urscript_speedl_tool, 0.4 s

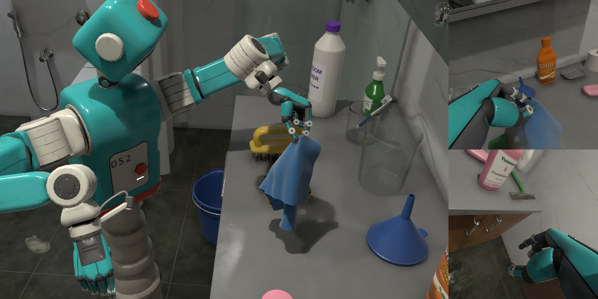R -166 550 421, 8 100 3, 34 0 -94, 15, tips 10 13 82, 9 48 83, 4 29 49, -7 26 43, -14 26 39. L 129 417 626, 6 77 -64, -100 1 -9, 0, tips 11 -27 81, 11 -36 82, 4 -30 41, -7 -29 37, -15 -28 33. Camera 654, 0 58 82, 100 -1 0

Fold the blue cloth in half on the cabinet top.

speedl(in_tool([0.000, 0.000, 0.000, 0.00, 0.00, 0.00]), a=5) # right
rq_move(194) # right
set_thumb([0.000, 0.000, 0.000]) # right
set_index([0.000, 0.000, 0.000]) # right
set_middle([0.000, 0.000, 0.000]) # right
set_ring([0.000, 0.000, 0.000]) # right
set_little([0.000, 0.000, 0.000]) # right
speedl(in_tool([0.010, -0.015, 0.096, 0.04, -0.05, -0.04]), a=5) # left
rq_move(255) # left
set_thumb([0.000, 0.000, 0.000]) # left
set_index([0.000, 0.000, 0.000]) # left
set_middle([0.000, 0.000, 0.000]) # left
set_ring([0.000, 0.000, 0.000]) # left
set_little([0.000, 0.000, 0.000]) # left
